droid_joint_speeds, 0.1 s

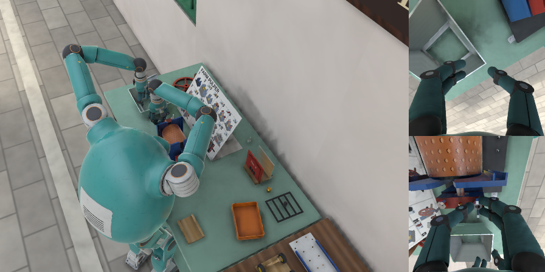R joints 107 4 -76 76 90 -88 -62, 356 187 156, 2 0 -100, -91 42 -2, 7, tips 0 -14 145, 12 10 146, -12 11 146. L joints 118 91 -115 117 -78 67 -111, 402 341 169, 0 0 -100, -90 -43 0, 39, tips 0 29 145, 12 -28 147, -12 -28 147. Torso joints 467. Base. Camera -528 -728 1581, 52 37 -77, 62 -79 4

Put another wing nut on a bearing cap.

[-0.03, -0.01, -0.03, 0.00, -0.03, 0.02, 0.00, 1.00, 0.000, 0.000, 0.000, 0.000, 0.000, 0.000, 0.000, 0.000, 0.000, 0.00, 0.00, 0.00, 0.00, 0.00, 0.00, 0.00, 0.68, 0.000, 0.000, 0.000, 0.000, 0.000, 0.000, 0.000, 0.000, 0.000, 0.000, 0.000, 0.000, 0.00]
